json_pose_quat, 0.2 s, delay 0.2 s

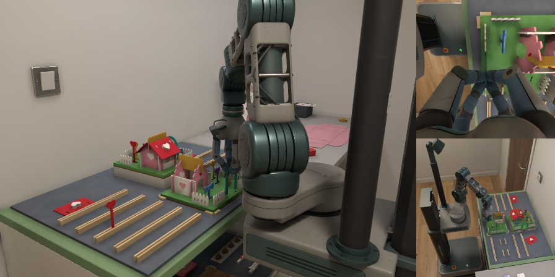R 328 -70 109, 1 0 -100, 70 -71 0, 4, tips 0 -11 156, 12 0 157, 0 12 157, -11 0 157. Base. Camera -152 761 470, 54 -80 -27, -83 -56 0
{"arm": {"position": [0.328, -0.070, 0.109], "rotation": [0.001, 0.926, 0.378, 0.002], "gripper": 0.004, "thumb": [0.000, -0.011, 0.156], "index": [0.012, 0.000, 0.157], "middle": [0.000, 0.012, 0.157], "ring": [-0.011, 0.000, 0.157]}, "base": [0.000, 0.000, 0.000]}

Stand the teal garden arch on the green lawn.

{"arm": {"position": [0.328, -0.071, 0.099], "rotation": [-0.003, 0.926, 0.378, 0.003], "gripper": 0.000, "thumb": [0.000, 0.000, 0.150], "index": [-0.007, 0.000, 0.145], "middle": [0.000, -0.008, 0.144], "ring": [0.007, 0.000, 0.145]}}
